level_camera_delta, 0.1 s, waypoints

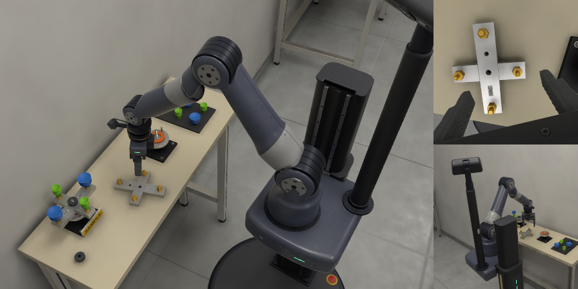R -244 1105 925, -11 99 0, -2 0 100, 84. Base. Camera 2062, 0 74 67, 100 0 0

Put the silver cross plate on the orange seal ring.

R493539467503445489500 B500500500
